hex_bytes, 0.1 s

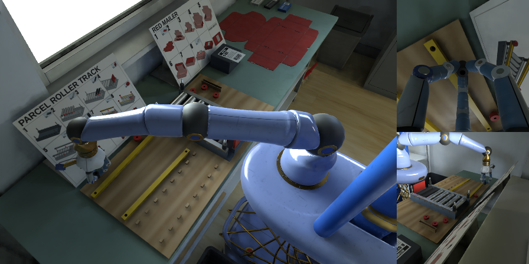R -357 844 468, -13 99 2, 0 -2 100, 12, tips 0 -14 146, 12 7 145, -13 7 145. Base. Camera 900, 0 79 61, 100 0 0

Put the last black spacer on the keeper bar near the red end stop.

7DA8107C8800800800FFF800800800800800800800800800800800800
